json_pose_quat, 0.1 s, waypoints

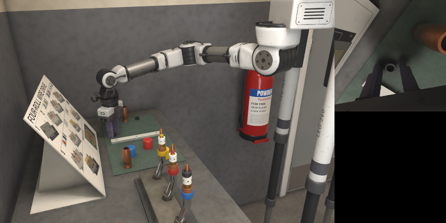R 807 -77 14, 0 0 -100, -31 -95 0, 30. Base. Camera 534 868 494, 5 -92 -38, -100 -5 -3
{"arm": {"position": [0.807, -0.077, 0.014], "rotation": [0.002, 0.988, -0.156, 0.000], "gripper": 0.030}, "base": [0.000, 0.000, 0.000]}

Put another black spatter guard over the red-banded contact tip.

{"arm": {"rotation": [0.001, 0.987, -0.159, -0.002], "gripper": 0.014}}
